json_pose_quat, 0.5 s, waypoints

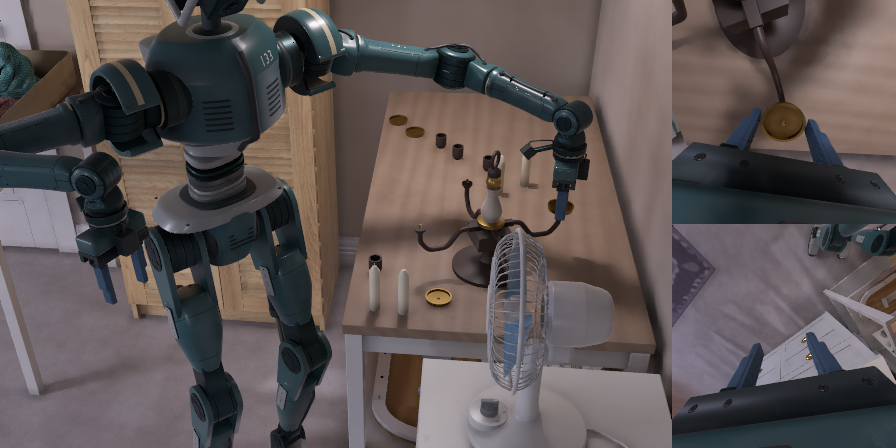R 316 -376 1082, 9 2 -100, -29 96 -1, 60. L 502 540 956, 0 0 -100, -57 82 0, 62. Base. Camera 1464 -779 1940, -68 50 -54, 61 79 -3
{"right": {"position": [0.316, -0.376, 1.082], "rotation": [0.044, -0.146, 0.988, 0.004], "gripper": 0.060}, "left": {"position": [0.502, 0.540, 0.956], "rotation": [0.000, -0.298, 0.954, -0.002], "gripper": 0.062}, "base": [0.000, 0.000, 0.000]}

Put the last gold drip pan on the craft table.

{"left": {"gripper": 0.055}}
